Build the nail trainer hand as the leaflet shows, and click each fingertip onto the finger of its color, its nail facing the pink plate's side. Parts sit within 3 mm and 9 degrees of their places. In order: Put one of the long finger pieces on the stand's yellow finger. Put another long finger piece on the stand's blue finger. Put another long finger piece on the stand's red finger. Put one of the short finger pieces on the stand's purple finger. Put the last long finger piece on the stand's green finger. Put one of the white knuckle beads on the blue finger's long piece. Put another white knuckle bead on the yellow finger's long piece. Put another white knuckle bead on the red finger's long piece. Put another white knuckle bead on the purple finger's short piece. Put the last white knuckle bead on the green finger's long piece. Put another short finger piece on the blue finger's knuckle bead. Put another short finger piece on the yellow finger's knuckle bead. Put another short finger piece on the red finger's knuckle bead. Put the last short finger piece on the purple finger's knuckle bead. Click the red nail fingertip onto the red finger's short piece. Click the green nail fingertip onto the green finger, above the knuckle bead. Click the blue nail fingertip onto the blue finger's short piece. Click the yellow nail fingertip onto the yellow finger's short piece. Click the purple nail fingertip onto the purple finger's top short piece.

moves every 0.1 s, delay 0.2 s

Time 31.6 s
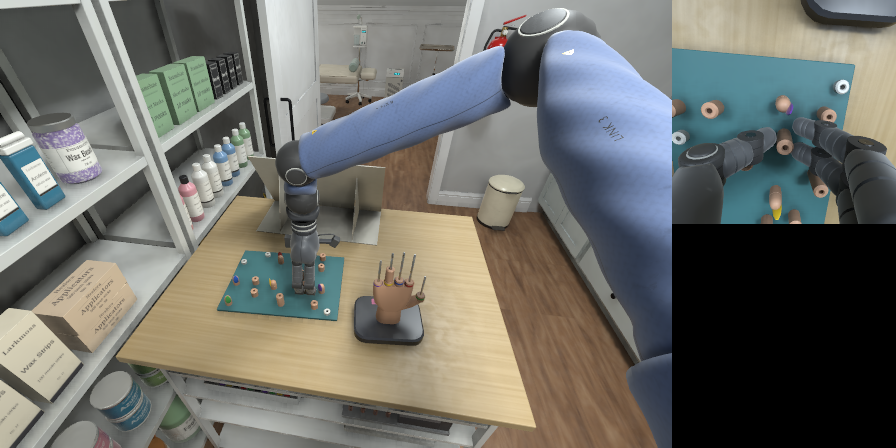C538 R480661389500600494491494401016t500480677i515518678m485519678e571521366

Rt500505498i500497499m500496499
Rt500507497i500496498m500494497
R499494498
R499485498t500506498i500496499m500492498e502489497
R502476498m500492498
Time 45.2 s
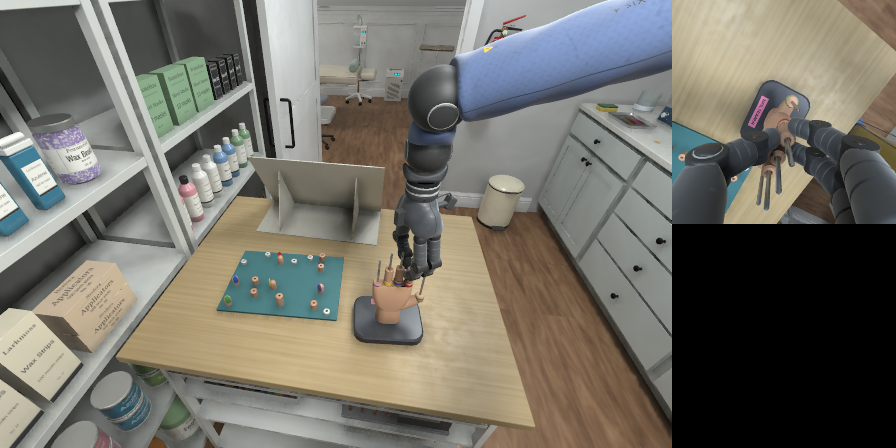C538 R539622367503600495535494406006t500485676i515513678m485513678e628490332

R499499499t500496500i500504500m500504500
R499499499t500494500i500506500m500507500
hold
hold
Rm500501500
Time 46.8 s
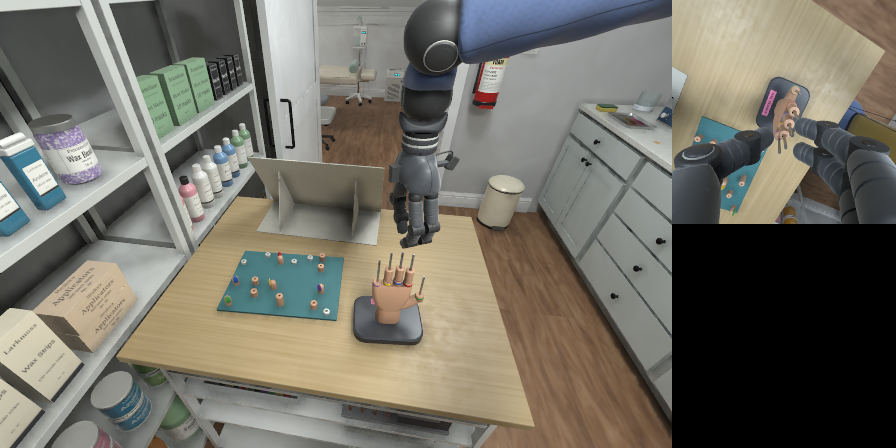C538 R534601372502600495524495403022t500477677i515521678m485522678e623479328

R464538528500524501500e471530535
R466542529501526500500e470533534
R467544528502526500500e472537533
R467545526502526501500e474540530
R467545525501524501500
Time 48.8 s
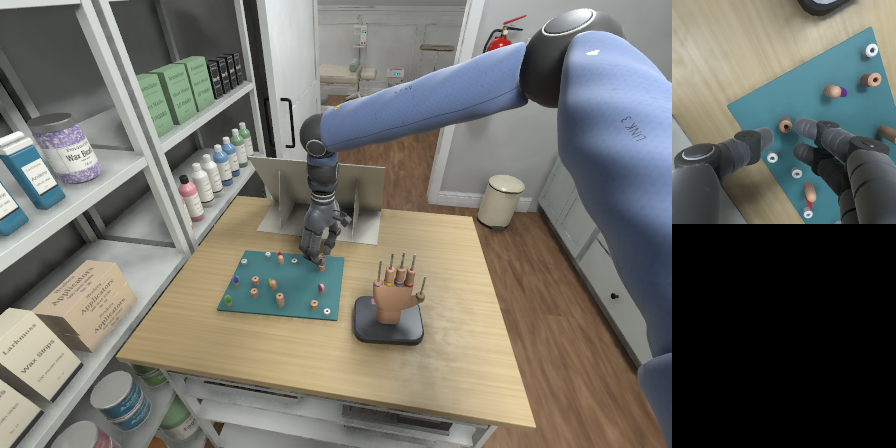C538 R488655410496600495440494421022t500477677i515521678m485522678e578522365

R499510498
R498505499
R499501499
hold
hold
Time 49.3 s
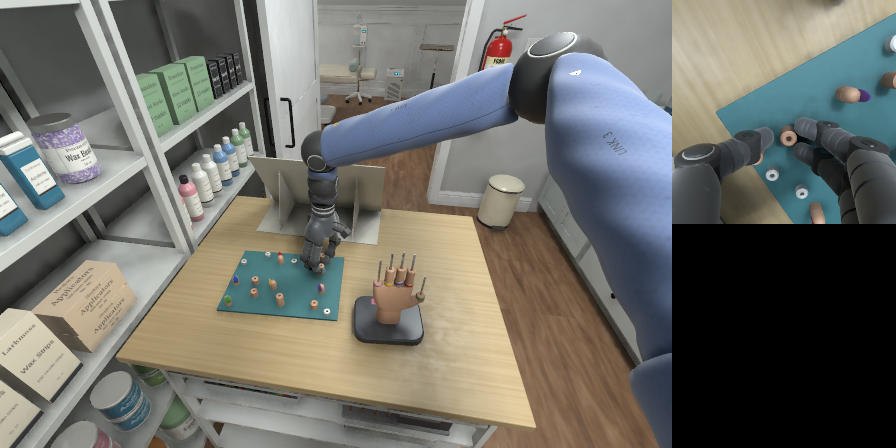C538 R488663410496600495440494421022t500477677i515521678m485522678e577528367

hold
Rt500505500i500496500m500495500
hold
Rt500505500i500496500m500495500
Rt500505500i500496500m500495500
Ri500496500m500496500
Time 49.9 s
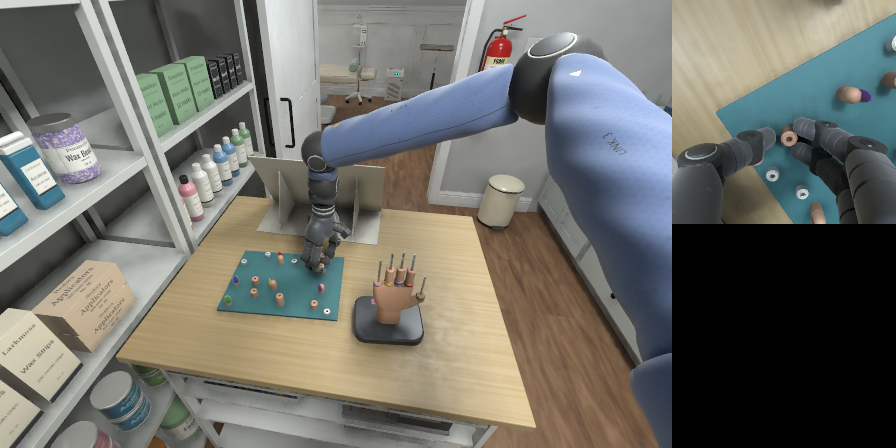C538 R489664410496600495440494421015t500480677i515518678m485518678e578528366

R499499499t500502500i500499500m500499500
Rt500504498i500498499m500498499
Rt500507497i500496498m500496498
R499493499i500495498m500495498e497497500
R499483499t500506497i500494498m500495498e499489498
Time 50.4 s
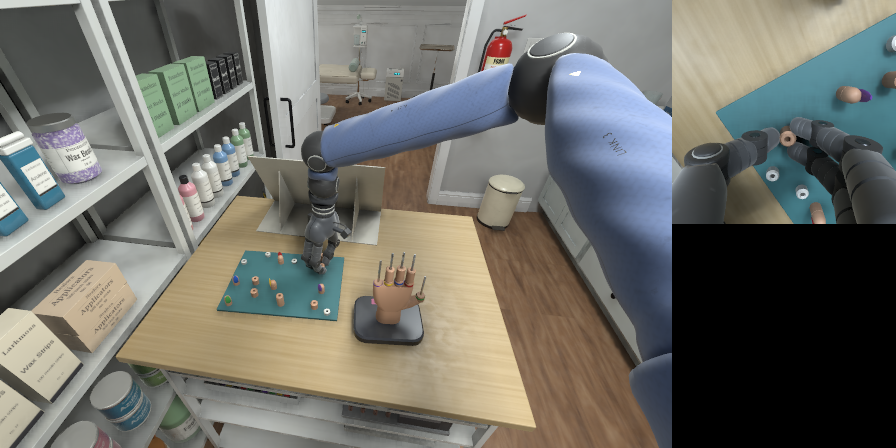C538 R489664410496600495440494421008t500484677i515516678m485515678e578528367

R501474496t500504499i500496499m500496499
R504470492t500503499i500498499m500497499
R509464486500499500500
R515457478500498500500i500498499
R520453473500497499500t500503499e527468484
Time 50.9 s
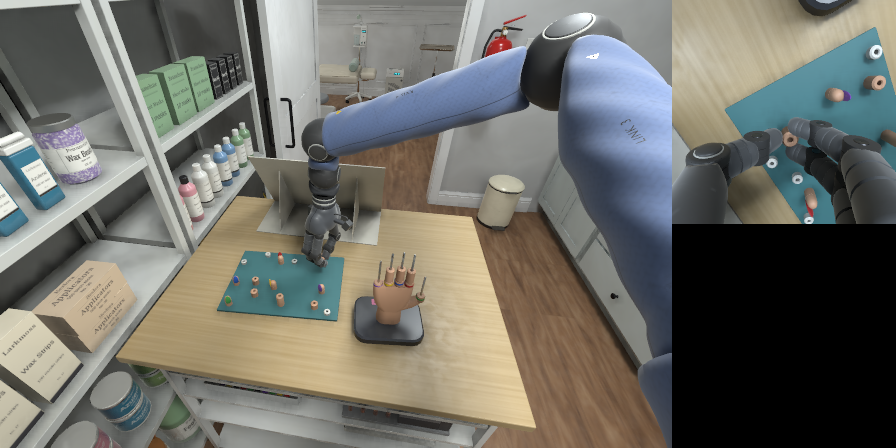C538 R490654409496600495440494421003t500487675i515513677m485513677e580521364

R523452468499495499500t500504499i500497500m500497499e528466481
R524452465499494500500t500504498i500497499e531468478
R526452464499494500500m500497499
R528454462499495499500t500504499i500496499m500496499
R531458462498495499500
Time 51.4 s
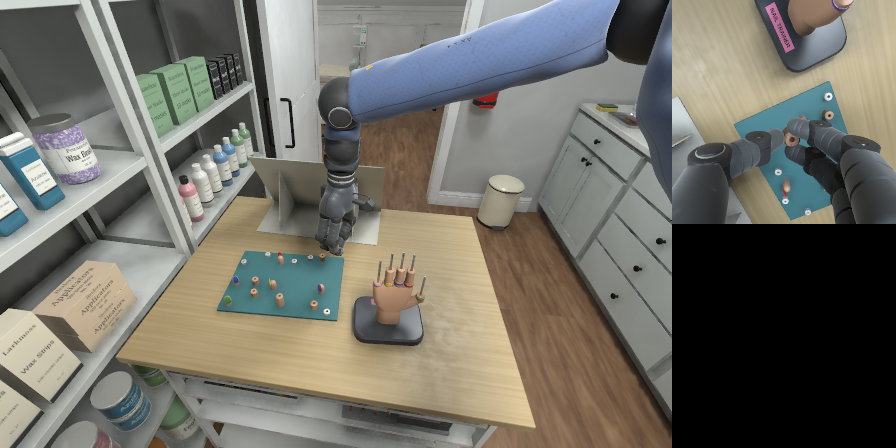C538 R501629394496600496446495416000t500489675i515512677m485512677e597503354

R531463462498495499500e536479472
R529469463499497499500e533482472
R522478468499498499500t500502499i500498499m500498499e527489478
R516487477t500501500i500499500m500499500e519496486
R509494487t500501500e512499493
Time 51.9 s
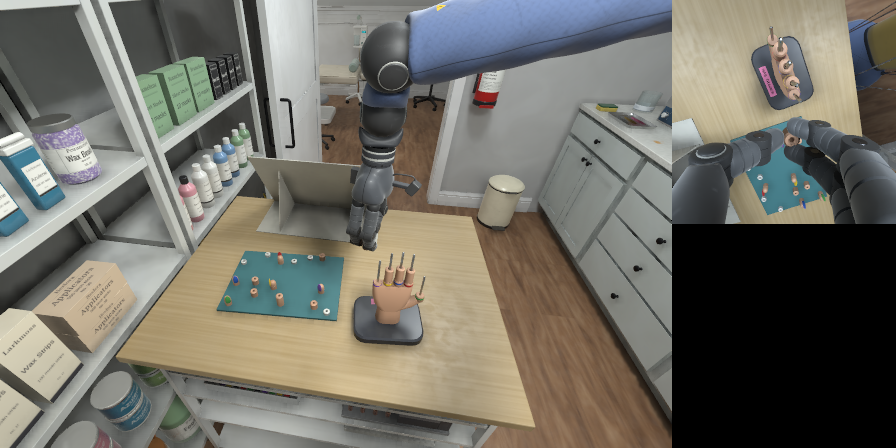C538 R518608374497600496453495412000t500489675i515512677m485511677e618490338

R503498495t500499500i500499500m500499500e505500497
Ri500499500m500499500
R499499498499500500500m500501500
R499498498i500499500m500501500
hold
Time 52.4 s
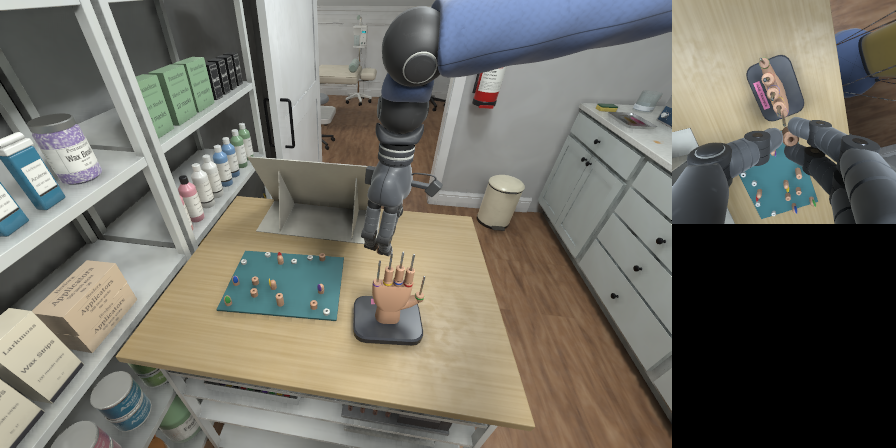C538 R523605367497600495454495412003t500487676i515514678m485511677e623488334

hold
hold
R498499499
hold
hold
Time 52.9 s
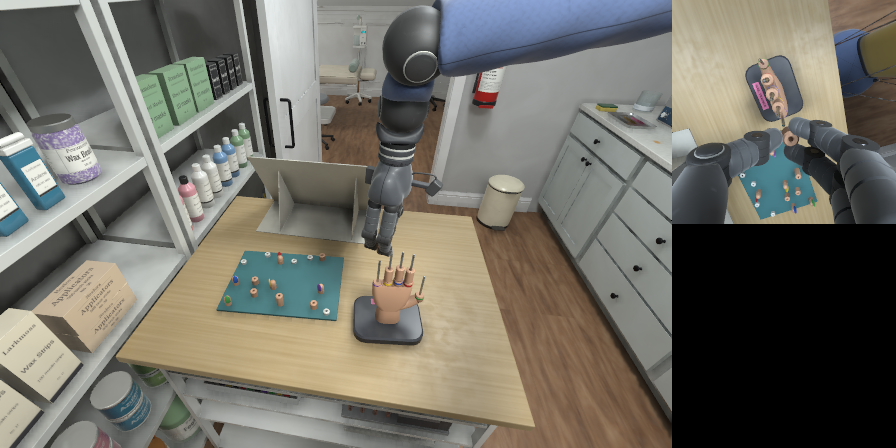C538 R523605367497600495454494412003t500487676i515514678m485511677e623488334

hold
R499506501498500498500
R498512504496500497500
R497513504497500498500
R498511500
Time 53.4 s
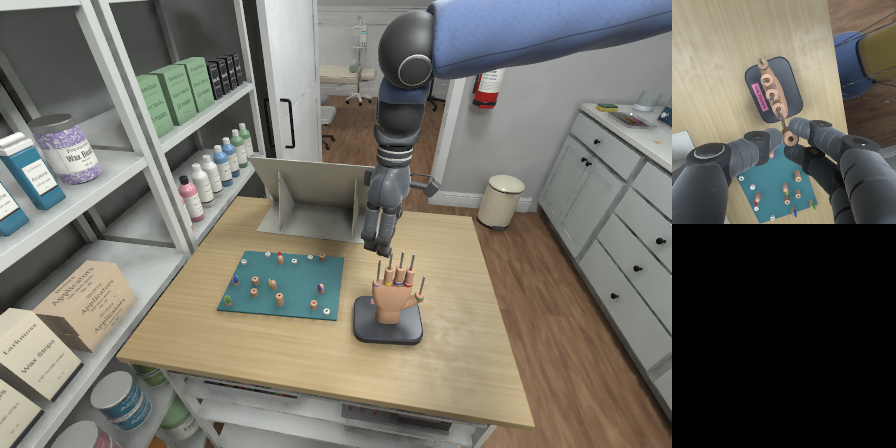C538 R523607368499600492454493412003t500487676i515514678m485511677e621489335

R500509498
R500509498
R499515499
R498521500e497512508
R499523500
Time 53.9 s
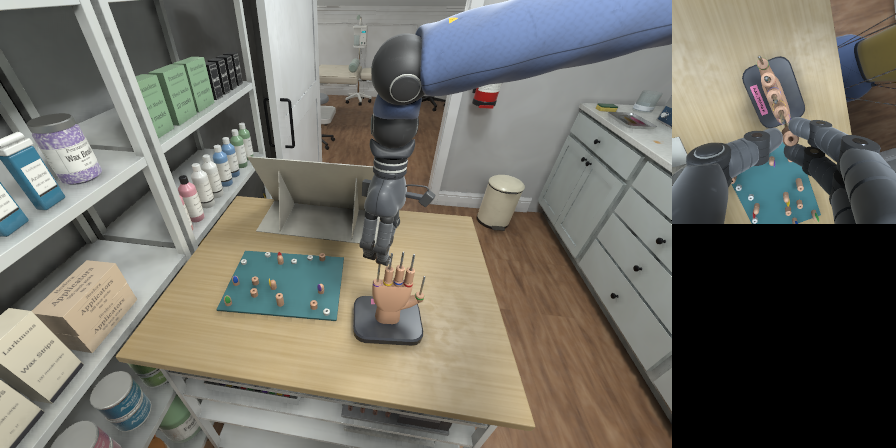C538 R523614369500600491453492412003t500487676i515514678m485511677e619492339

R499522500m500501501
R499517499t500501500
R499509499
R499503499
hold
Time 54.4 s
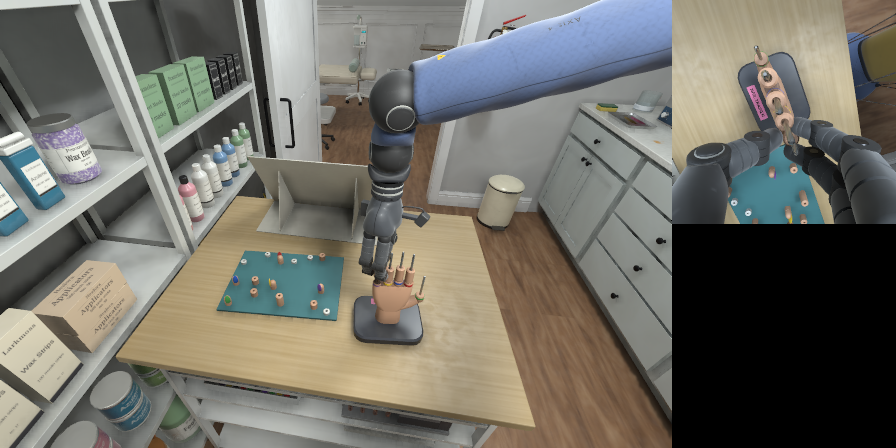C538 R523625369500600490454491412003t500487676i515516679m485511677e618499343

hold
hold
Ri500499499m500501500
Ri500499500m500500499
Rt500498500i500501500m500502500
Rt500497500i500502500m500504501
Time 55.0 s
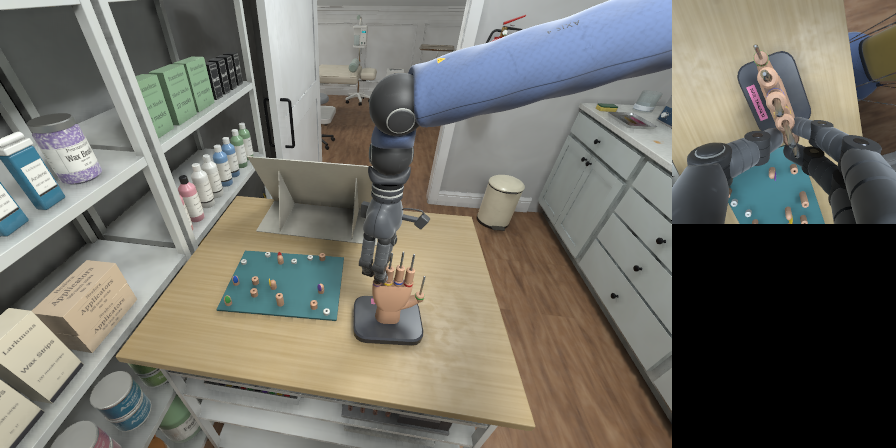C538 R523626369500600491453492412003t500488676i515516679m485510677e618500343

Rt500495500i500503499m500506501
Rt500492500i500506499m500511501
Ri500505499m500512501
Rt500495501m500511501
Ri500499500m500504501
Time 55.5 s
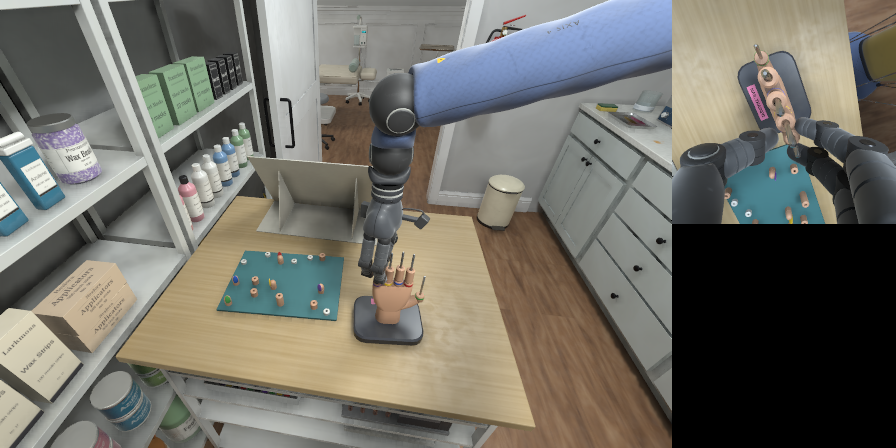C538 R523626369500600491453492412016t500481676i515522679m485517677e618500343

Rm500499500
R499493499
R499484499
R499475499i500499500
R499469499e501483490
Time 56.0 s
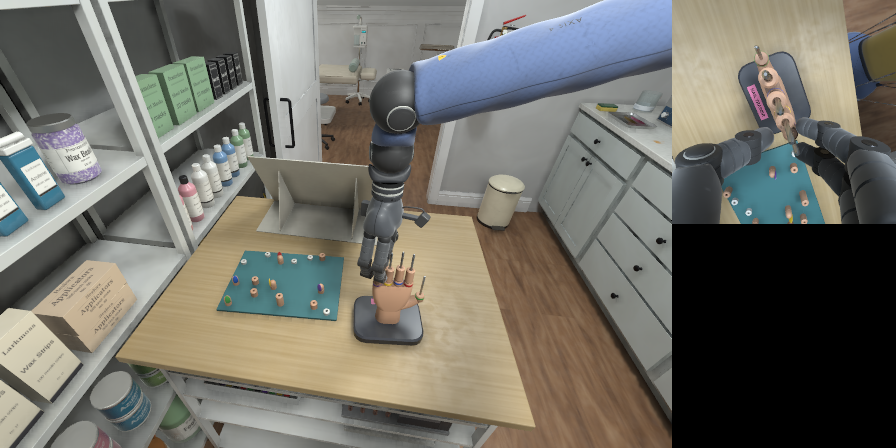C538 R523624369500600491453492412022t500477677i515522678m485522678e619499343

R494473500
R487482500
R476494503500499499500
R462504506500498500500
R452514507500497500500e459506523
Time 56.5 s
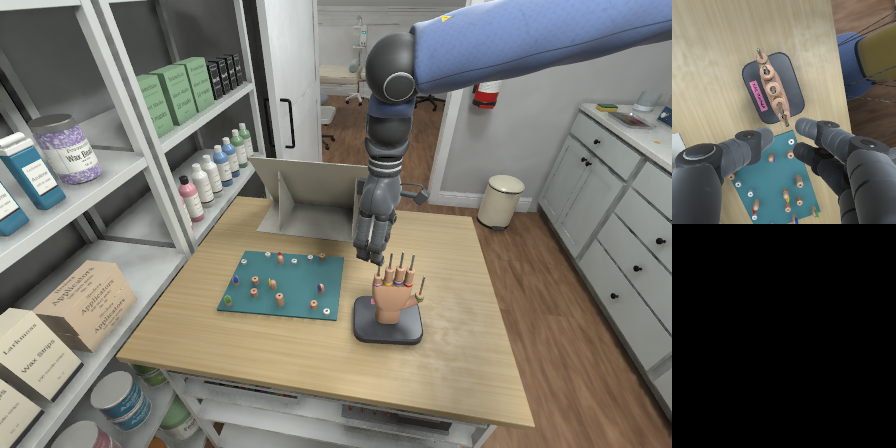C538 R519612370500600491454492412022t500477677i515522678m485522678e617492340

R447521506501495500500e453509525
R444526506502494501500e452516526
R444530507502493502500e452521525
R447533509502493502500e453523522
R449535509502493502500e454526520
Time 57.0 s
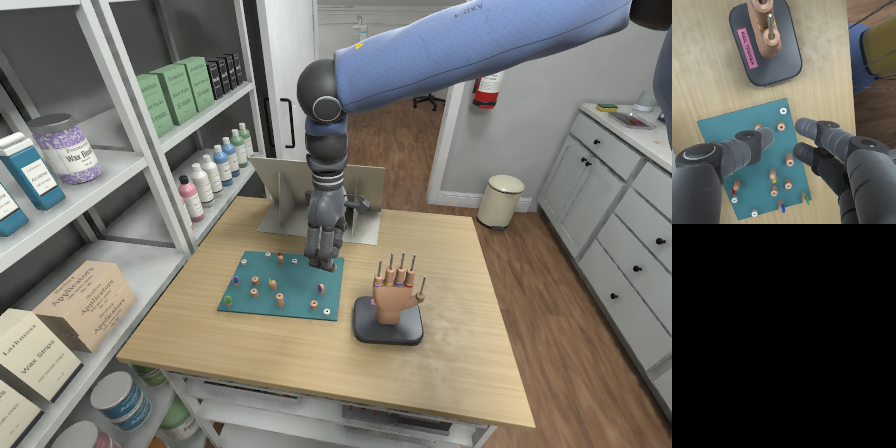C538 R492623374501600492462492408022t500477677i515522678m485522678e593496352

R453536508502495502500e457528518
R458537507502496502500e460529515
R467533505
R479524502502499501500
R490513500
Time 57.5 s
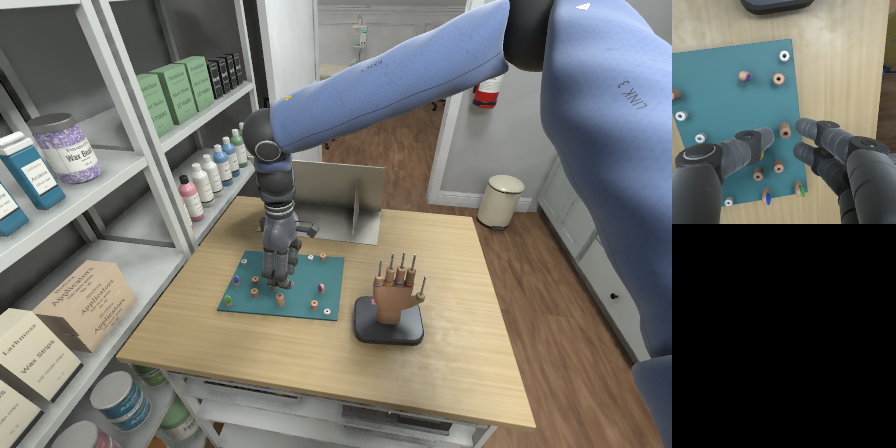C538 R467643379499600493471493404022t500477677i515522678m485522678e566509363

hold
R499499499
hold
hold
R498509499
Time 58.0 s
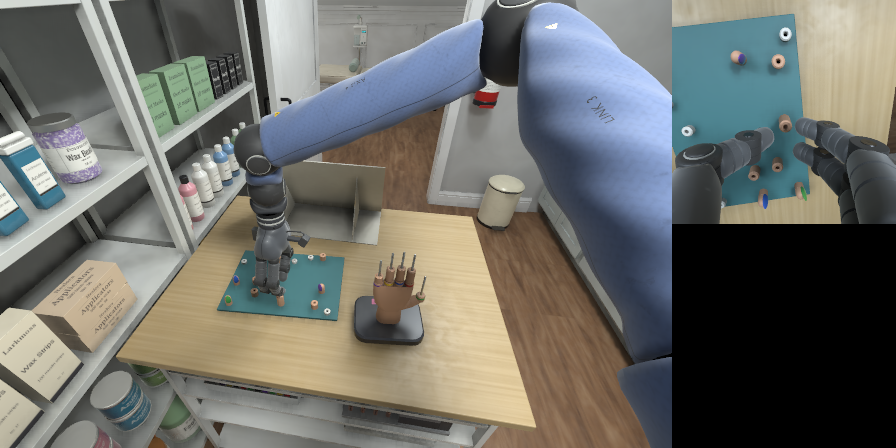C538 R463648379499600494472494404022t500477677i515522678m485522678e560514365

R498519499
R498521498
R499518498
R499513498
R499508498e498506502
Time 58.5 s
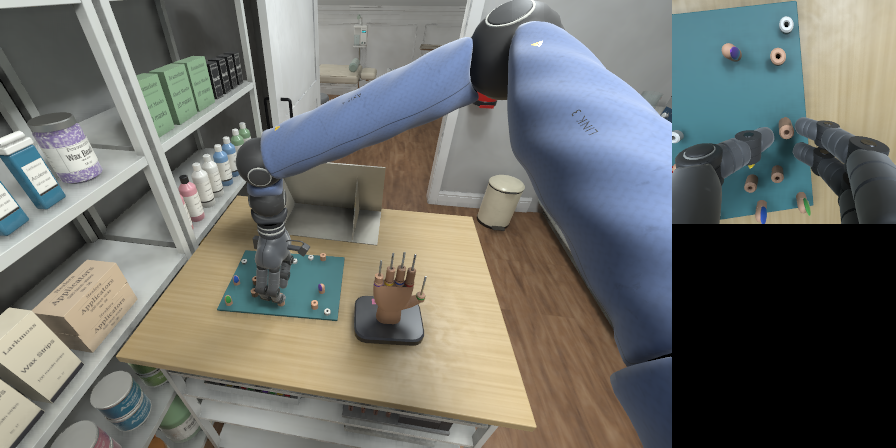C538 R462656379499600494472494404022t500477677i515522678m485522678e559519366

R499504498e498502501
R499500499
hold
hold
Rt500505500i500495500m500496500
Rt500506500i500494500m500495500
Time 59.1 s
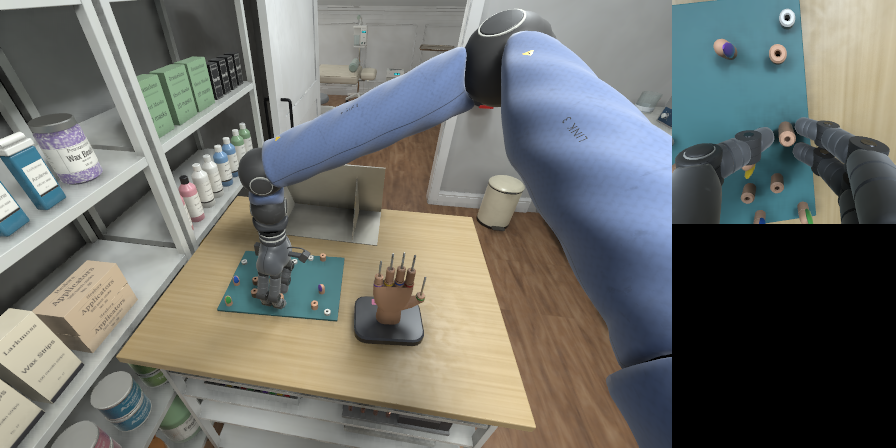C538 R462660379499600495472494404022t500477677i515522678m485522678e558522367

Rt500506500i500494500m500495500
Rt500505500i500495500m500495500
Rt500502499i500498499m500499500
Rt500505498i500496498m500497499
R499498499t500506497i500496498m500496498
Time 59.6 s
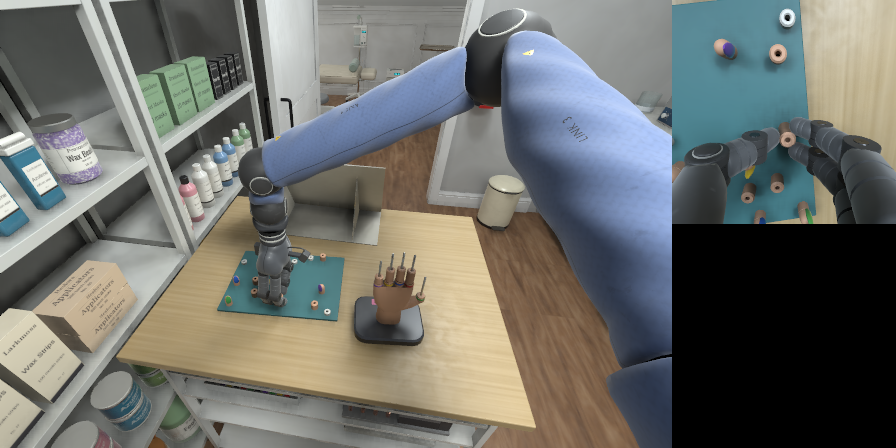C538 R462660379498600495472494404009t500484677i515515679m485516678e558522367

R499490499t500505498
R500481499i500496499
R505474498
R511471498500499500500
R522465497500498500500e524476491
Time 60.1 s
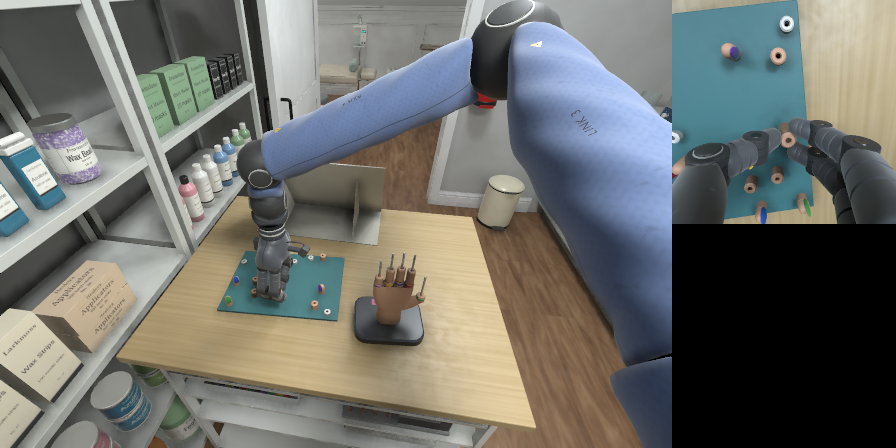C538 R463655379498600495472494404006t500486676i515514678m485515677e559519366

R531460494499496500500e532471487
R536456493499494500500e537469484
R539455493499492499500t500505498i500495498
R541455493500490499500t500506498m500496499
R542457492499488499500
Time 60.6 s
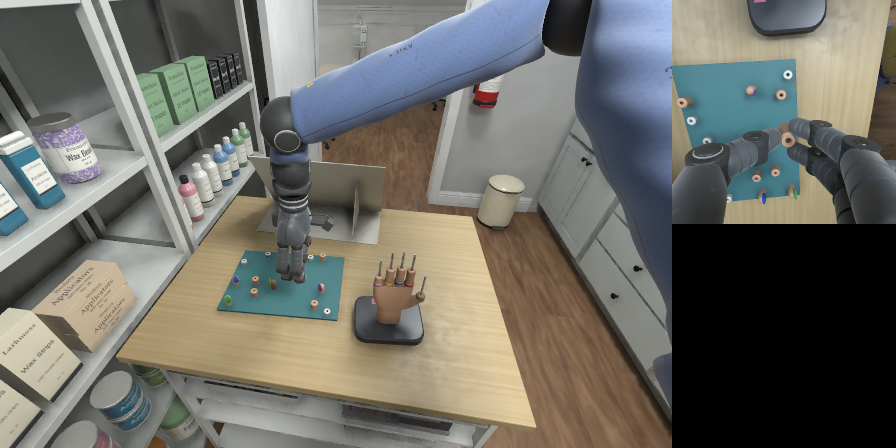C538 R478633377498600495479494402006t500486676i515514678m485515677e575504360

R544458491499487499500e540471474
R544460491499487499500i500495498m500495498e540471472
R545462491499487499500e539475471
R546463491499486499500e540478469
R548465492499486499500e540481468
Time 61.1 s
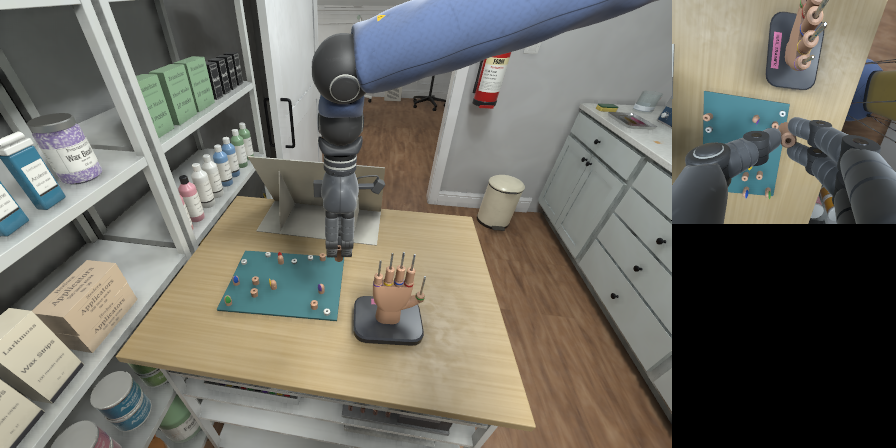C538 R503611373500600495503495400005t500486676i515513678m485514677e598487346

R551467492499487499500e541484466
R552475492499489499500e540491468
R552485493500491499500e539497470
R544500493500493499500
R536513493499494498500
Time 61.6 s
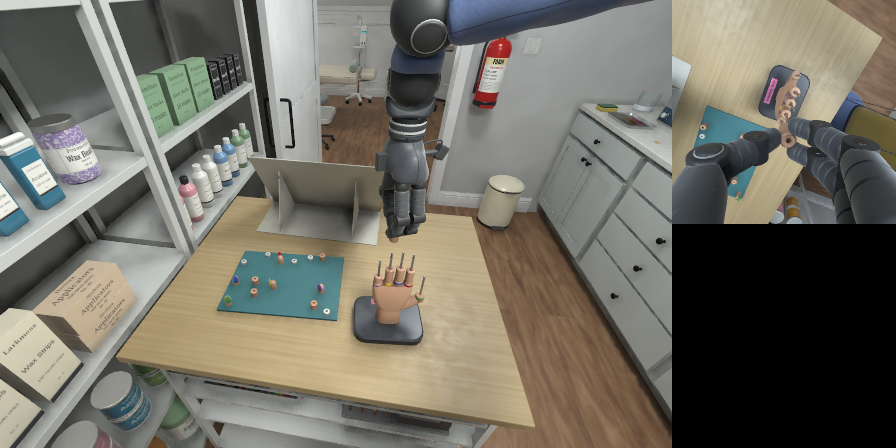C538 R531595369500600495526495404005t500486676i515513677m485514677e622477327

R525527495499495498500t500505498i500496499m500497499
R516535497500497499500t500504498e513520505
R508530498i500497499e507516507
R503519498t500505498i500496499e504512506
R500509498t500506498i500495498m500496499
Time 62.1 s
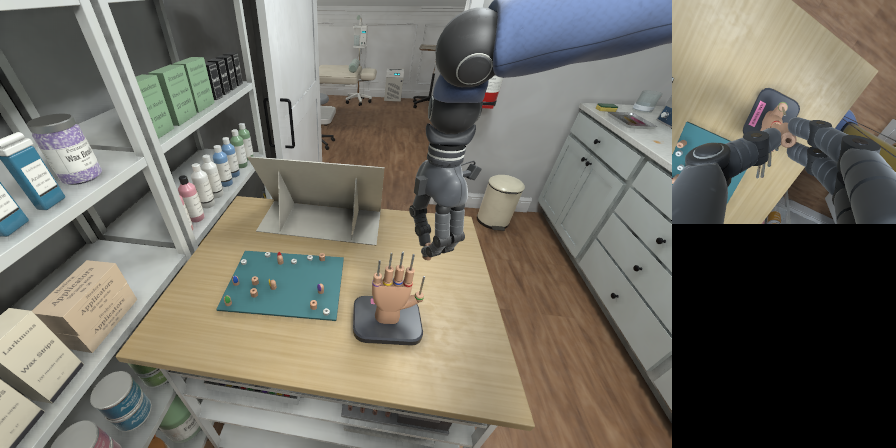C538 R547607367502600494535494406005t500486676i515514678m485514677e635483321

R499502498t500504499i500496499m500497499
hold
hold
R498511499498499500500
R498523499497499500500
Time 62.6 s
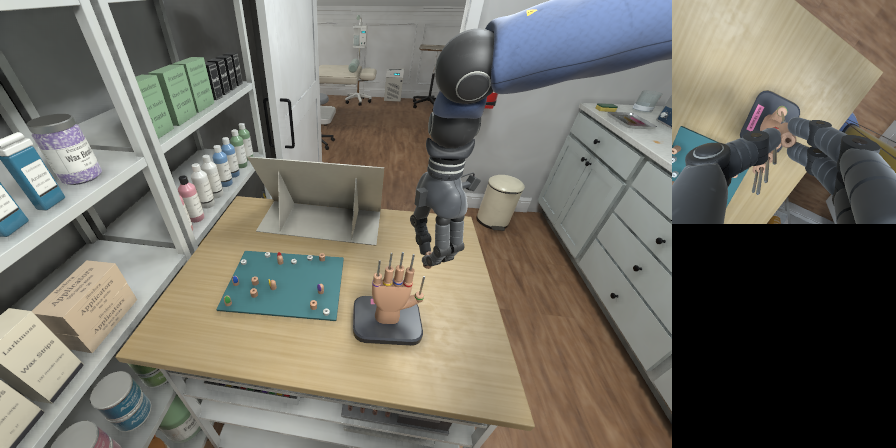C538 R547611366502600494534494406006t500486676i515513678m485515677e635486323

R499522500
R499514499
R499516497e499508506
R499521497
R499524498
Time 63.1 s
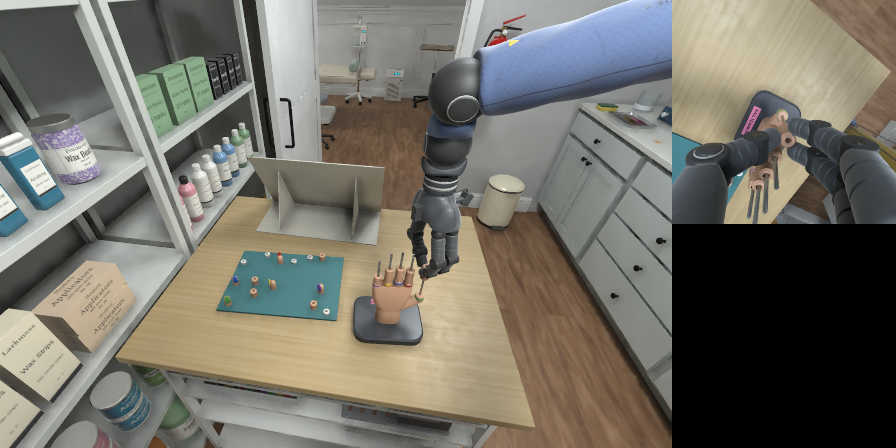C538 R547621366502600491535491407006t500486676i515513678m485514677e634491327

R499524499t500506498m500496499
R499518500t500507497i500496498
R499511499t500505498e505516505
Rt500504499i500497499m500497499e505513503
R500500499t500503499
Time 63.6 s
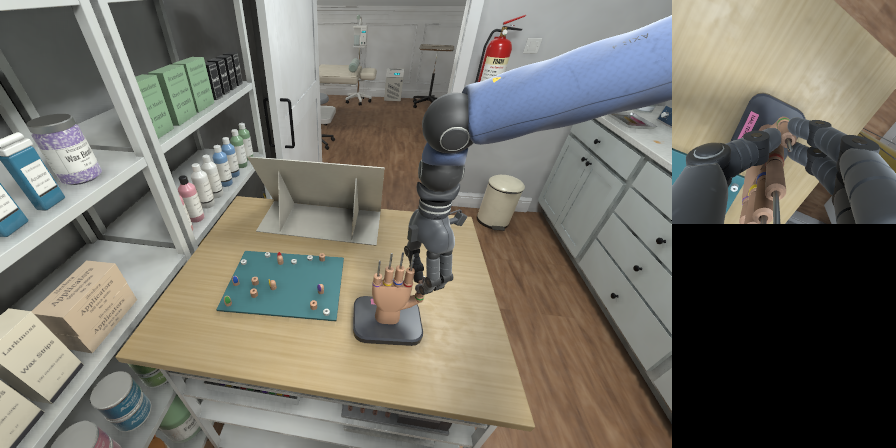C538 R547633366502600491535491407005t500486676i515513678m485515678e633498333

hold
R499499499
Rt500503499i500498499m500498499
Rt500501500i500499500m500499500
Rt500499500i500501500m500501500
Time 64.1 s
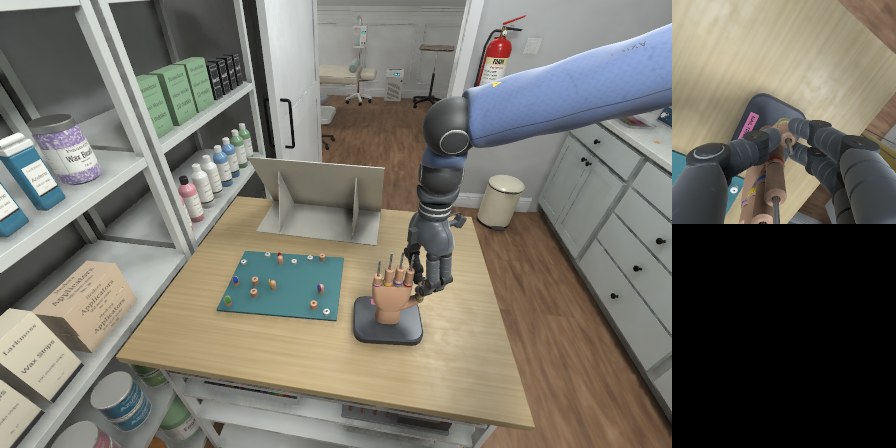C538 R547634366502600492535491407006t500486677i515514678m485515678e635501333

Rt500498500i500502500m500502500
Rt500496500i500504500m500504500
Rt500496500i500505500m500505500
Rt500494500i500506500m500506500
Rm500503500
hold
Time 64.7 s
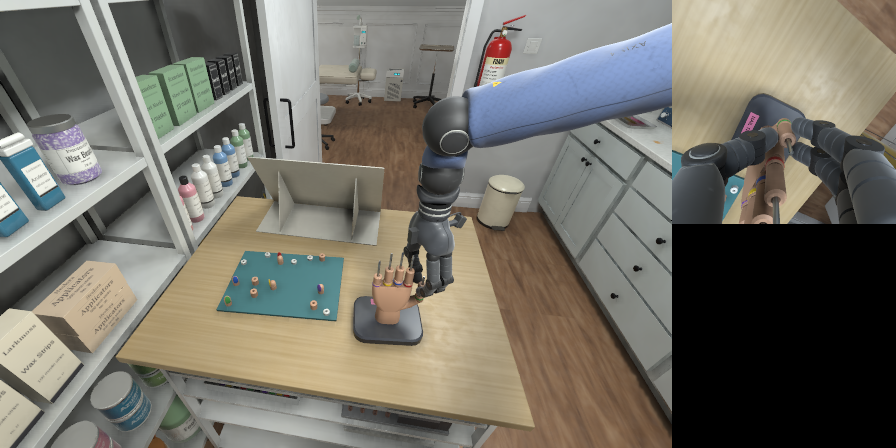C538 R547634366502600492535491407015t500481677i515518678m485519678e635501333

hold
R499497499
R499491498
R499485498
R499489499
hold
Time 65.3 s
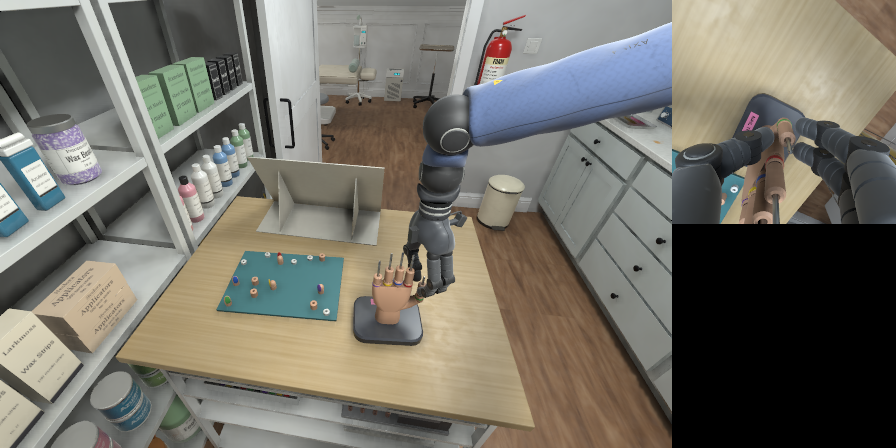C538 R547633366502600492535491407021t500477677i515521678m485521678e635500333

R498499499
hold
Rt500499500
Rt500490503i500510503m500510503
Rt500472507i500529506m500528506
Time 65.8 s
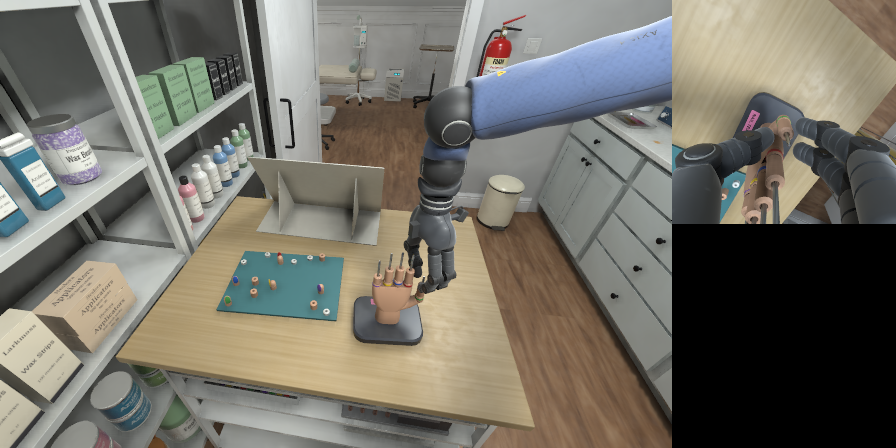C538 R547630366502600492535491407022t500477677i515521678m485521678e635499332

Rt500446504i500554503m500551504
Rt500444497i500555497m500553498
Rt500460493i500536495m500537495
Rt500482494i500520494m500522494
Rt500493497i500509497
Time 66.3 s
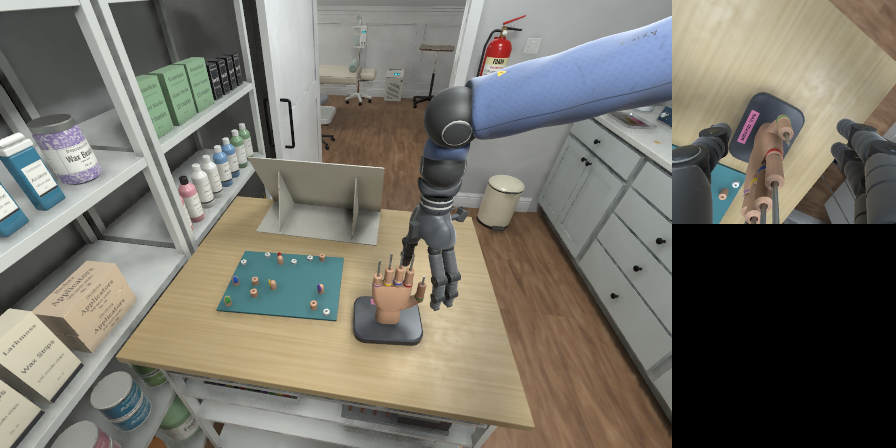C538 R547630366502600492535491407134t500420681i515578682m485575682e635499332

hold
R499497499t500503500i500496500m500497500
R499488499t500512500i500488500m500488500
R498476499500501500500t500512500i500488500m500488500
R495461499500502499500t500510499i500489499m500489499e499480488
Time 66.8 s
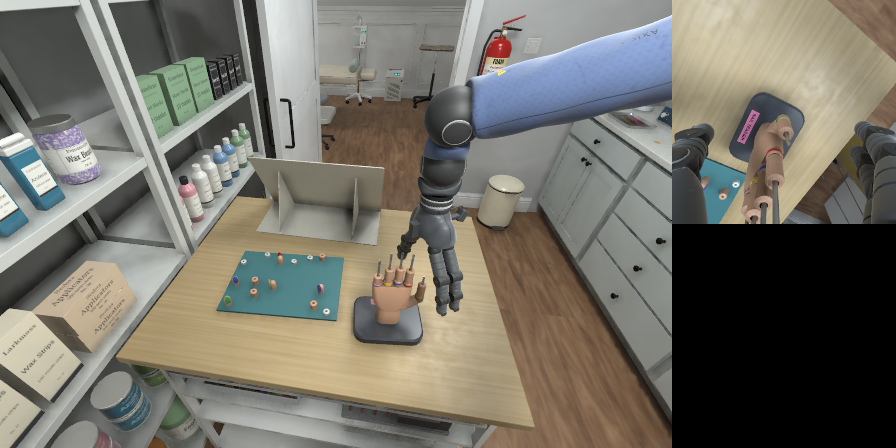C538 R547629366502600492535491407152t500411677i515587678m485587678e635499332

R492450500500503499500t500507500i500489500m500489500e495473486
R483446500500504500500t500506500i500488500m500489500e492473488
R475450500500505500500t500506500i500488500m500488500e486476494
R467466502500506499500t500506500i500488500m500488500e477483505
R459485503500506500500t500507500i500488500m500488500e471492516
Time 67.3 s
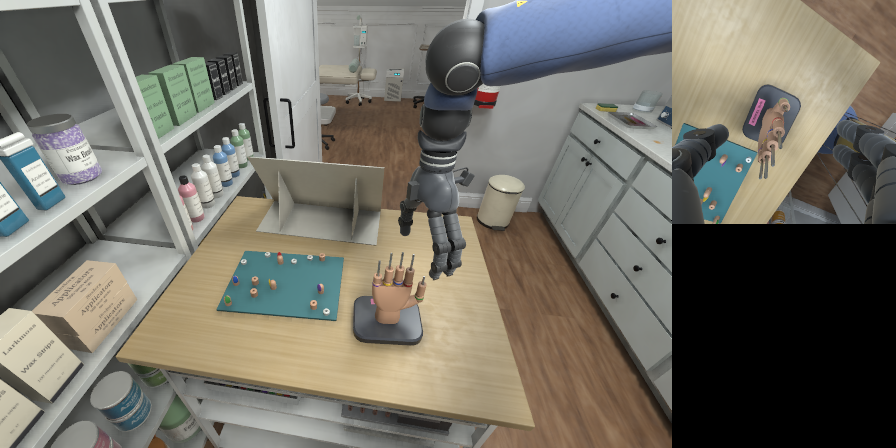C538 R542606367502600492530492405118t500427677i515567678m485567678e633487326

R453506504500507500500t500508499i500488500m500488500e466502526
R449522504500509500500t500509499i500488499m500488499e462512533
R451536502500509500500t500509500i500488494m500488494e464522535
R457545501501510501500t500510500i500488488m500488488e467528534
R462551501501510501500t500510500i500487484m500487484
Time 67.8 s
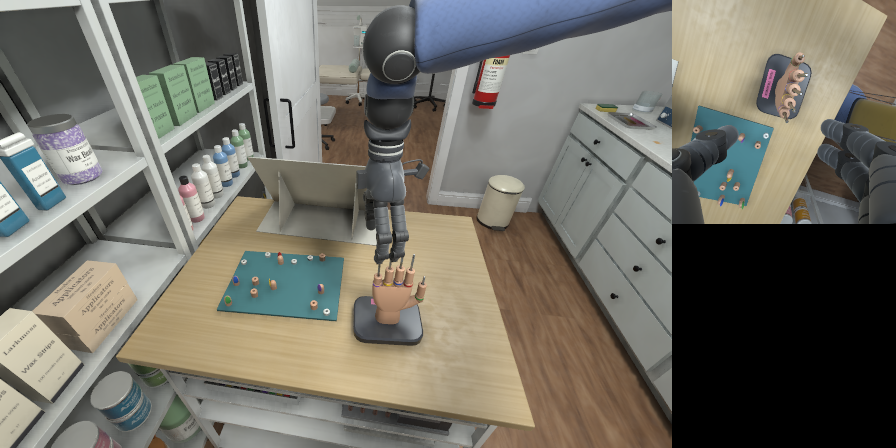C538 R518606369502600492516492402087t500439676i515548677m485549677e615483336

R466553501502509501500t500510499i500489488m500489488
R470556501502508501500t500512491i500490494m500490494
R474558500501507501500t500512486i500491498m500491498e475541526
R481556500501505501500t500512484i500494499m500494499e479538521
R488552500501503501500t500511490i500495500m500495500e486537517
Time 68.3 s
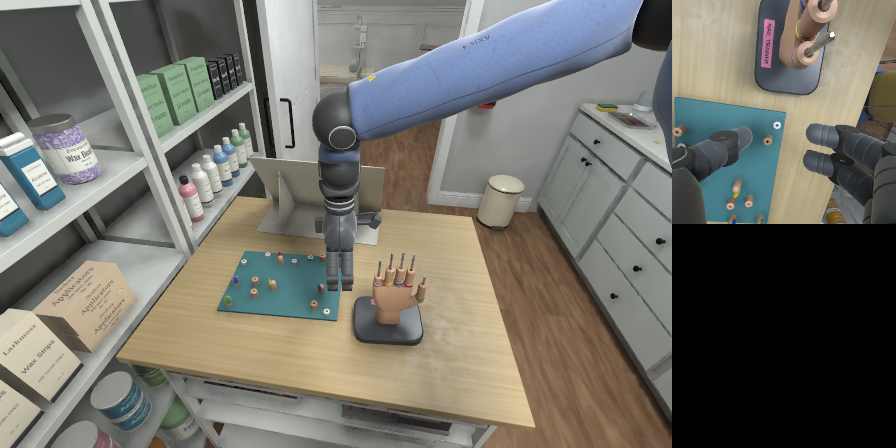C538 R499636370501600493499493400051t500456672i515529660m485530661e596501354

R494539499t500508496i500496500m500496500e493531512
R498525498t500506499
R499512498t500505500m500498500
R499503498501500500500t500506500
Rt500503500
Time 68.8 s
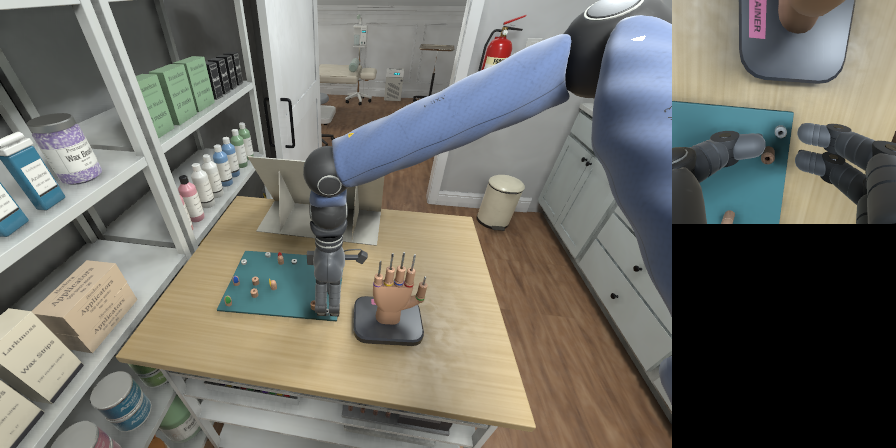C538 R495658370500600493495493400029t500471659i515522660m485522660e588517362

R499499499t500504499i500498499m500498499
Rt500500499i500499500m500499500
Rt500502499i500498499m500498499
R500499499t500501501i500501501m500501501
R500499499m500501500
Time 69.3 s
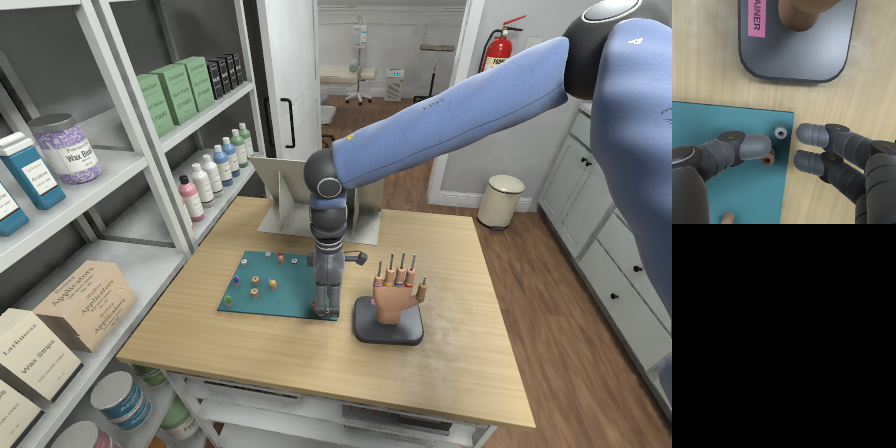C538 R495658370500600493495493400023t500476658i515521660m485521660e588518362

hold
hold
R499509499
R498519499
R499520500
R499516500
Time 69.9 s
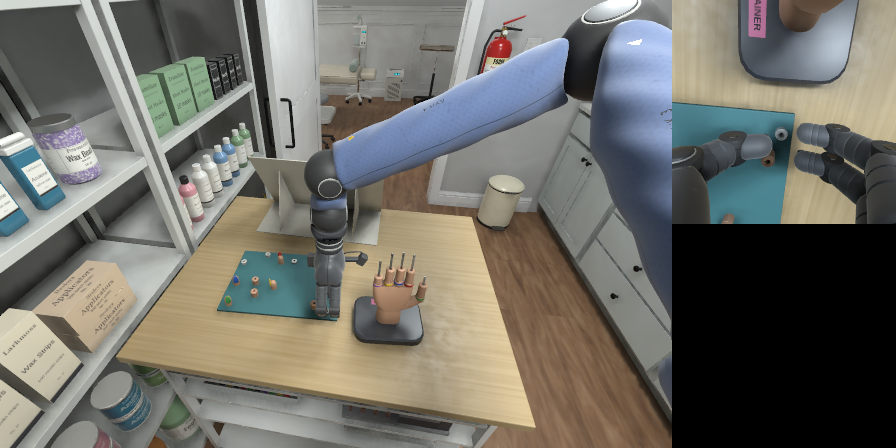C538 R495660371500600493495493400022t500477659i515522660m485522660e588519363

R499512498
R499507498
R499503498
hold
R499499499
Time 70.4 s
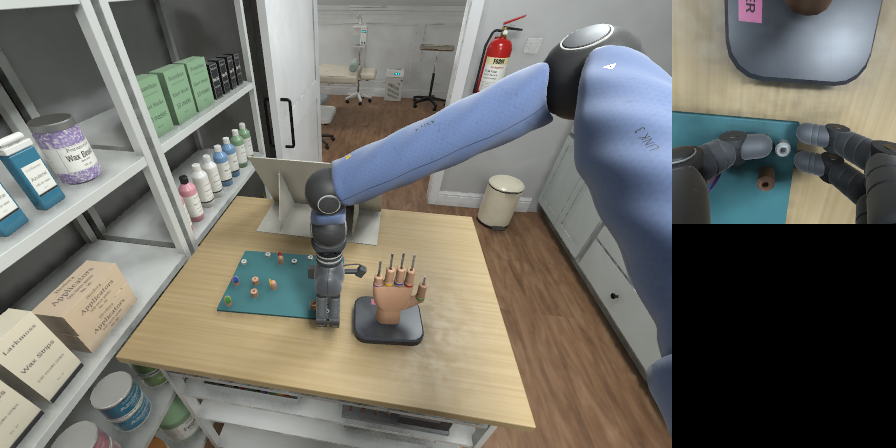C538 R495669370500600493495493400022t500477659i515522660m485522660e587526364

hold
Rt500504500i500495500m500496501
Rt500505500
Rt500505500i500494500m500495500
Rt500504500i500494500m500494500
Rt500503500m500494500
